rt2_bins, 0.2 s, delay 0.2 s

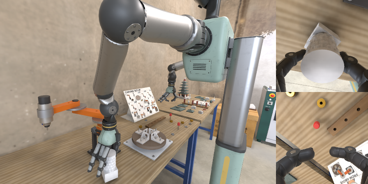R 393 -324 181, 0 0 -100, 63 78 0, 22, tips 0 -21 129, 23 101 130, 0 19 131, -23 102 129. L 281 478 95, 0 0 -100, 18 -98 0, 49, tips 0 35 145, 23 -88 141, 0 -32 146, -23 -86 141. Base. Camera -128 801 496, 62 -76 -19, -77 -64 4

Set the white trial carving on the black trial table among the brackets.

0 128 128 128 128 128 128 209 128 128 128 128 128 128 128 128 128 128 128 128 129 102 147 128 128 136 186 128 128 128 128 131 129 128 128 128 128 129 128 128 128 128
